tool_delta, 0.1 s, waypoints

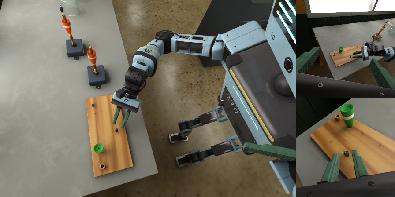R -26 629 209, -27 60 -76, -94 0 33, 28. L 219 265 -5, -85 44 30, 33 1 94, 110. Base. Camera 680, 14 87 47, 99 -15 0

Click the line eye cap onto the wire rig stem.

R499500522499500501500 L500500500 B500500500
